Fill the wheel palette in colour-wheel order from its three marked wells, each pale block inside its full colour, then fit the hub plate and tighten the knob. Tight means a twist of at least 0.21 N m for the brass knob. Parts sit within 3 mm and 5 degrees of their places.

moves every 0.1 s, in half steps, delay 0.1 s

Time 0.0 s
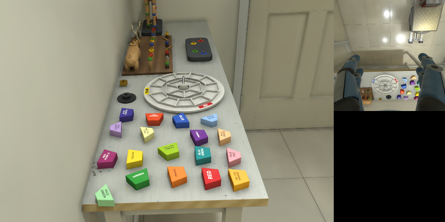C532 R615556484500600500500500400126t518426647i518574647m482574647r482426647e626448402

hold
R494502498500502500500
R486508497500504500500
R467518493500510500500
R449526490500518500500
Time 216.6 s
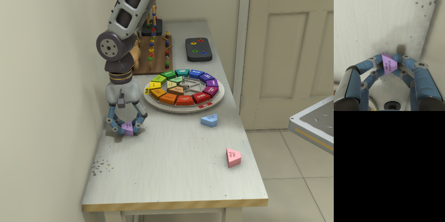C532 R466632441500600500401500490022t518478645i518517646m482515646r482482646e521496422

R500500500
hold
R500500500500498500500
hold
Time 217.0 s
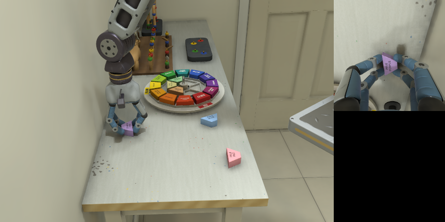C532 R466633441500600500401500490022t518478645i518517646m482514645r482482646e521496422

hold
Rr500510497
hold
hold
R500502500
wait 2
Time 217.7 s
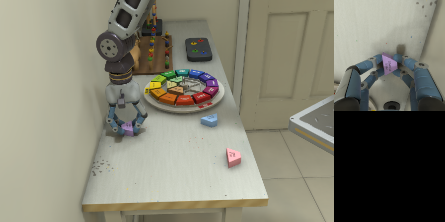C532 R466633441500600500401500489022t518478645i518517646m482514645r482482646e521496422

Rt500502500m500494498
R500502498m500495498
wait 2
Rt500502499i500493498m500493498r500511496
Rt500503499i500491497m500492497r500512495
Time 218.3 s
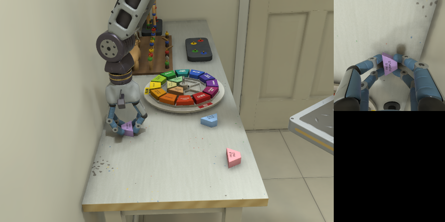C532 R466633441500600500401500489022t518479645i518517646m482514645r482482646e521496422

Rt500504499i500490497m500491497r500514495
R500498500t500502499i500492497m500492497r500511496
R502490500t500501500i500494498m500495498r500509497
R500478500
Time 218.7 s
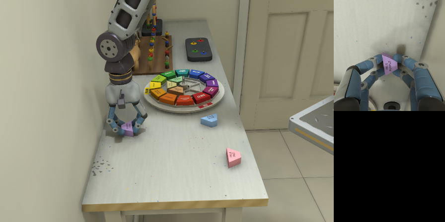C532 R466632441500600500401500489022t518479645i518517646m482514645r482482646e521495422

R500462500
R502452502
R506444505
R518450519500502500500
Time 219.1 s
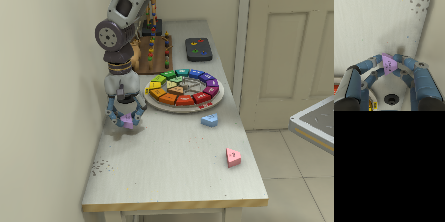C532 R466623441500600500401500489022t518479646i518517646m482515645r482482646e525488421

R533460533500504500500
R546474552500506500500
R560486565500506498500
R568496573500506498500
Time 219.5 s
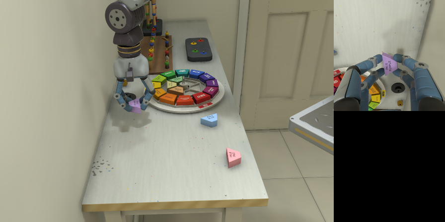C532 R475617451500600500400500492022t518479646i518517646m482515645r482482646e531481427

R572500572500506500500
R572502574500508500500
R574502574502508498500
R572502574502506498500
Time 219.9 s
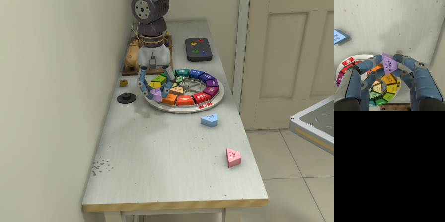C532 R491617467500600500400500497022t518479646i518517646m482515645r482482646e538478437

R572500574500506500500t500502499m500494498
R572500574500506500500
R572500574500506500500
R568500575500506500500
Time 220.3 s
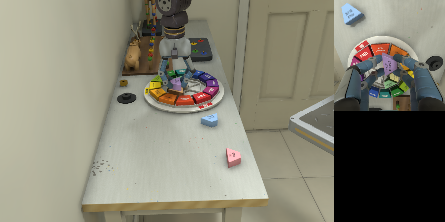C532 R506617482500600500400500502022t518479645i518517646m482515645r482482646e547477447

R564502573500506498500
R555506562502506498500
R542518547
R527526530500502500500
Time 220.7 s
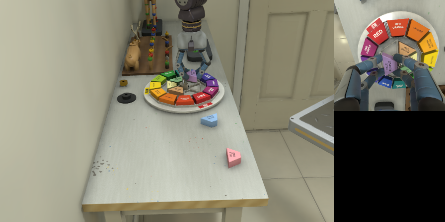C532 R517619495501600500400501506022t518479645i518517646m482515645r482482646e554479455

R511534515500502500500
R504532504
R500524500
R500512500
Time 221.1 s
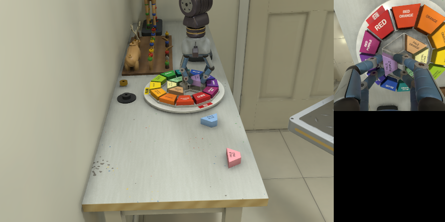C532 R519625497501600500400501506022t518479645i518517646m482515645r482482646e553483459

R500506500
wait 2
R500500500
Rt500501500
hold
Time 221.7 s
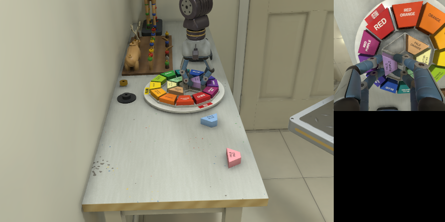C532 R519626497501600500400501506022t518479645i518517646m482515645r482482646e553484459

hold
R500500502r500509497
R502502502
R502506502
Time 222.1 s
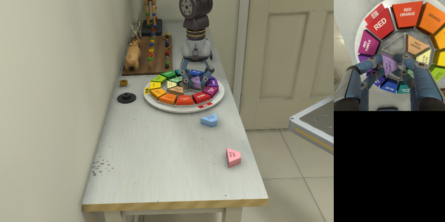C532 R519626497501600500400501506022t518478646i518517646m482515645r482482646e553484459

R500506500
R498506500502500502500
R500504500
R500502500500500500500
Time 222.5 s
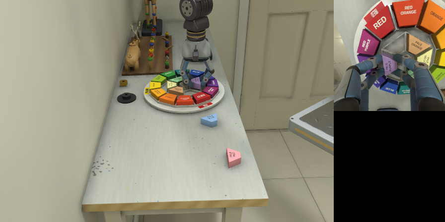C532 R519627497500600501400500506022t518478646i518517646m482515645r482482646e552484459

hold
hold
Rt500502499
hold
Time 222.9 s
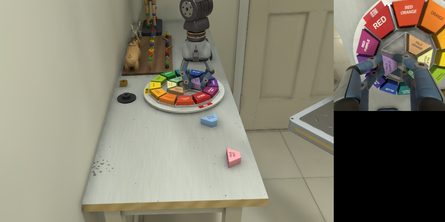C532 R519627497500600501400500506022t518478645i518517646m482515645r482482646e552485459

hold
Rt500494502i500503499m500502499r500497499
hold
Rt500494502m500502499
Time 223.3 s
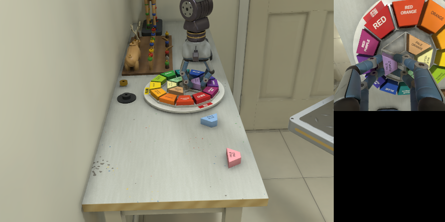C532 R519627497500600501400500506026t518476646i518518645m482515645r482481646e552485459

Rt500499500i500504500m500503500r500496500
Rt500502500i500505501m500504501r500497501
Rm500505502r500498501
Ri500502501m500502501
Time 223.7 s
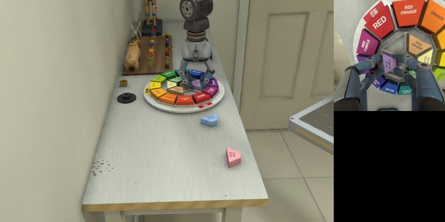C532 R519627497500600501400500506033t518474647i518523646m482519645r482477646e552485459

Ri500500501m500500501
hold
Ri500499500
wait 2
R500492500
R502482500
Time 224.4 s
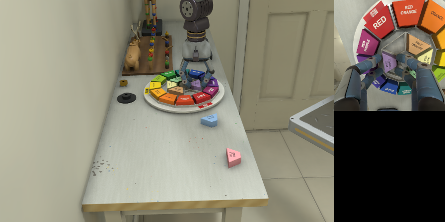C532 R519627497500600501400500506032t518475647i518523646m482520646r482477646e552484459

R502466500
R502456496
R502458478
R503470460
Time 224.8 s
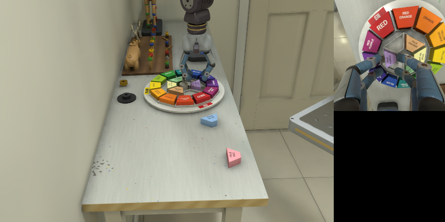C532 R519619496500600501400500506032t518475647i518523646m482520646r482477646e555478456

R509484435
R515494414
R516498402
R516500400500498500500
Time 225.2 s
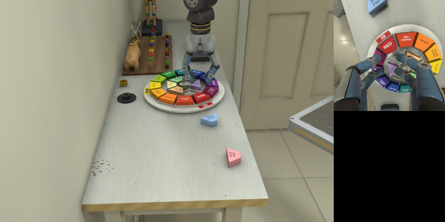C532 R522617479500600501400500507032t518475647i518523646m482520646r482477646e554471448

R518500398
R518500398
R520500400
R520500400498498500500
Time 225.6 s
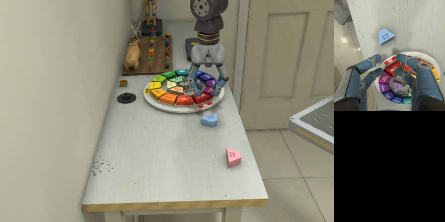C532 R526617458500600501400500506032t518475647i518523646m482520646r482477646e552465438

R522500396
R521500394
R520500396
R518500400
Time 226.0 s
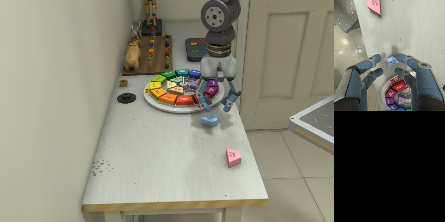C532 R530617437500600501400500505032t518475647i518523646m482520646r482477646e548462426

R520500398
R520502398
R518504404498498500500
R515508416
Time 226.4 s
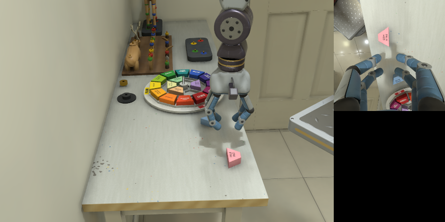C532 R534617416500600500400500504032t518475647i518523646m482520646r482477646e544460413

R511516437
R505528459
R503536482
R502538494
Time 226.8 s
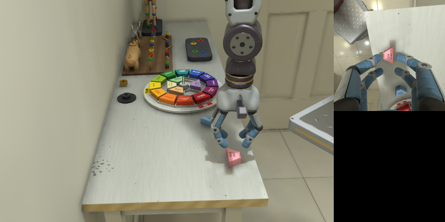C532 R535622406500600500400500504032t518475647i518523646m482520646r482477646e538465406

R500530500500500500500
R500520500
hold
R500504500
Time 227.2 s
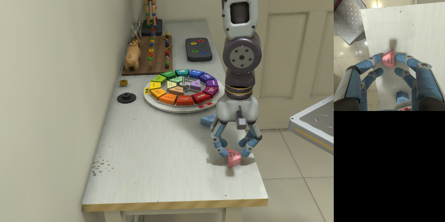C532 R535627406500600500400500504032t518475647i518523646m482520646r482477646e534470407

R500500498
hold
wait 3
R500502500t500498499i500504500m500507500r500496500
R500504500t500495499i500507500m500510500r500493500
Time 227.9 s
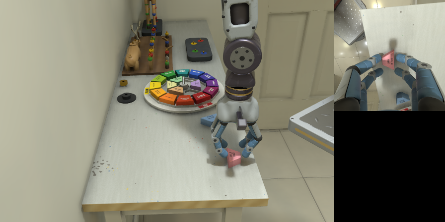C532 R535627406500600500400500504032t518475647i518523646m482520646r482477646e533470407

R500508500
R500510500500502500500t500497500
R500512500
R500514500
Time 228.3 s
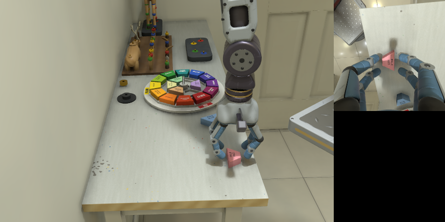C532 R535629406500600500400500505043t518470646i518530647m482529646r482470646e532472407

R500516500
R500516500
R500514500
R500510500
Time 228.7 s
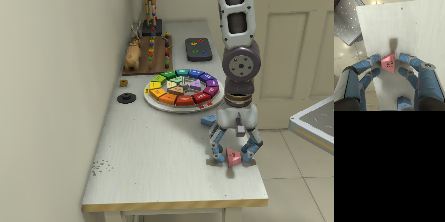C532 R535632406500600500400500505044t518470646i518530647m482530646r482470646e529475407

hold
R498502500
hold
hold
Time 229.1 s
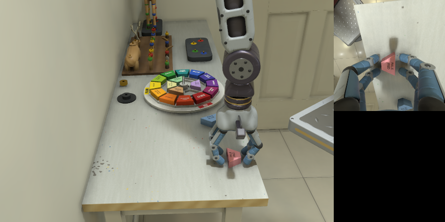C532 R535633406500600500400500505044t518470646i518530647m482530646r482470646e529476407

hold
Rt500503500i500497500m500497500r500503500
Rt500506500i500493500m500494500r500506500
Rt500509500i500490500m500491500r500509500
Rt500511500i500489500m500489500r500511500
Rt500502499i500497499m500497499r500503499
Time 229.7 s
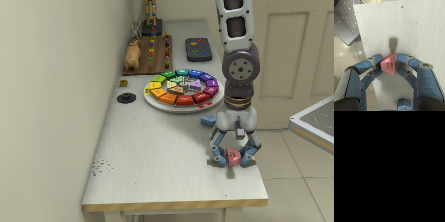C532 R535633406500600500400500505029t518478646i518523647m482523646r482477646e529476407

Rt500505499i500491498m500492498r500508498
Rt500502500i500499500m500501500r500501500
Rt500500501i500502501m500502501r500503501
Rt500497501r500503501
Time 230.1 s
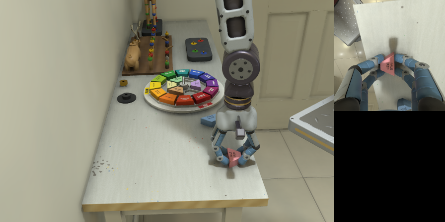C532 R535633406500600500400500505021t518482646i518518646m482519646r482481646e529476407

Rt500502499i500495498m500497499r500502499
Rt500507498i500489497m500490497r500507497
Rt500505498i500492498m500493498r500504498
Rt500504499m500494498r500506498
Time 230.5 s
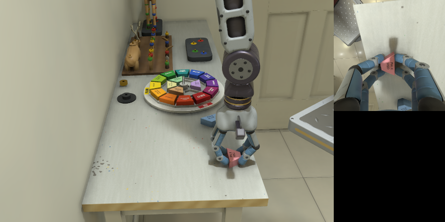C532 R535633406500600500400500505019t519482646i518517646m482518646r482482646e529476407

Rt500505499i500493498m500494499r500507498
Ri500492497m500493498r500508497
R500496500t500506498
R500488500i500491497m500492497
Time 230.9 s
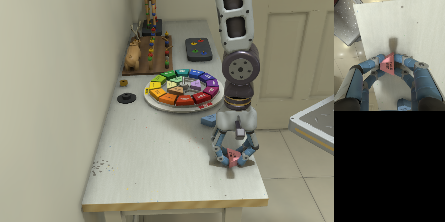C532 R535633406500600500400500505018t519483646i518517646m482518646r482483646e529476407

R500474500
R498458502r500508498
R498454506500496498500
R497460514500490498500t499506498i500490497m500492498
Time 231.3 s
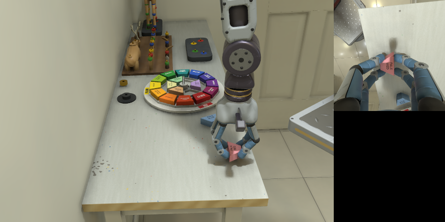C532 R535625407500600500400500504017t519483646i518516646m482517646r482483646e535468407

R494474527500480500500r500509497
R491486539500472500500m500491497
R490496545500466500500
R488500547500464500500t500507497i500490496
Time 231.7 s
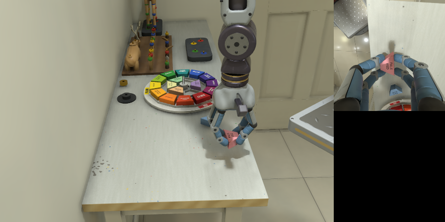C532 R533622414500600500401500486017t519483646i518516646m482517646r482483646e540465412

R486502549500462500500i500489496m500490497r500510496
R486500549500462500500m500490496r500511496
R484500551500462500500
R484498551500462500500
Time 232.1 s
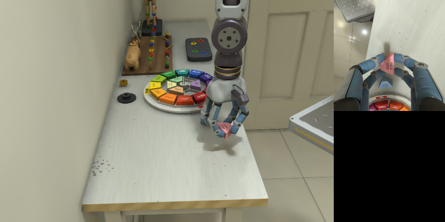C532 R531622424500600500409500459017t519483646i518516646m482517646r482483646e541465420

R484498553500462500500
R488496553500462500500
R486498553500462500500
R486496551500462500500
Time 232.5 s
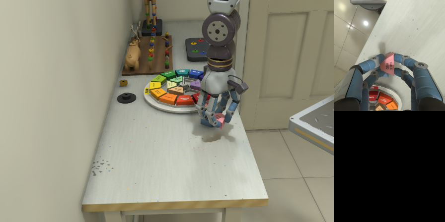C532 R528622435500600500423500436017t519483646i518516646m482517645r482484646e544466427

R486498551500460500500
R486498553500460500500
R486500553500462500500
R486500551500462500500
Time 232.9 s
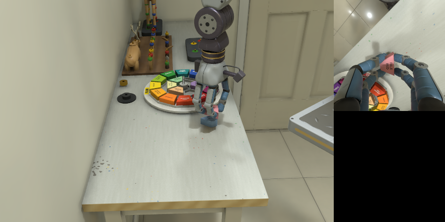C532 R525621446500600500444500417017t519483646i518516646m482517645r482484646e546467433

R486500551502462500500
R486500549502462500500
R486500549500462500500i501488496m501490497r501510497
R488502549500462500500
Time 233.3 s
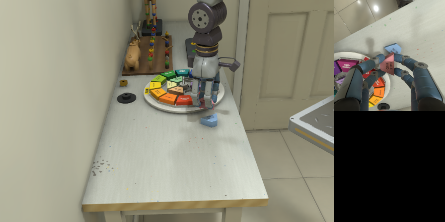C532 R522621456500600500469500405017t519483646i518516646m482517645r482483646e547469438

R488500551500462500500
R488500551500462500500
R488500551502462500500
R488500551502462500500
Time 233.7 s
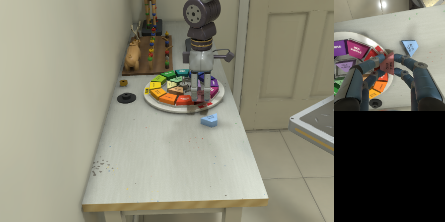C532 R520622467500600500496500400017t519483646i518516646m482517646r482483646e549472443

R488498551500462500500
R486498551500462500500
R486498551500462500500
R486500549500462500500t499508497i501489495m501491496r501510496
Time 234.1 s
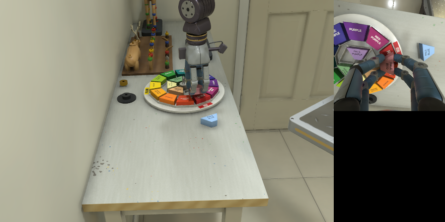C532 R517621478500600500524500403017t519483646i518516646m482517646r482483646e550475448

R488500545500464500500i501489495m501491496r501510496
R489498541502468500500i501489495m501491496r501510496
R491502533502476500500i501489496m501491497r501510496
R494512523500484500500i501489496m501491497r501510496
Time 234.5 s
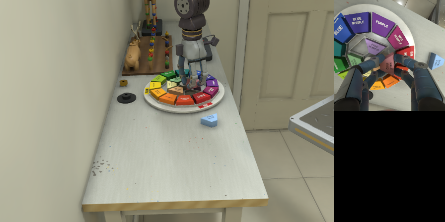C532 R514621486500600501545500411017t519483646i518516645m482517645r482484646e550478452

R497518512500492500500i501489496m501491497r501510496
R498516506i501489496m501490497r501510497
R500510500i501489496m501490497r501510497
R500506500500500502500i501489496m501490497r501510497
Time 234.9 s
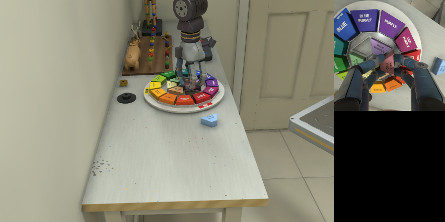C532 R514625488500600501548500413017t519483646i518516645m482517645r482484646e549481453

Ri501489496m501491497r501510496
R502500500500500500500i501489496m501491497r501510496
Ri501489496m501490497r501510496
R500500500i501489496m502490497r502510497
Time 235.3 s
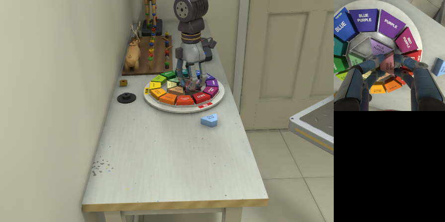C532 R514625488500600501549501413017t519483646i518516645m482517646r482484646e549481453

Ri502489496m502490497r502510497
Ri502489496m502490497r502510497
Ri502489496m502490496r502510496
Ri502489496m502490496r502510496
Ri502489496m502490496r502510496
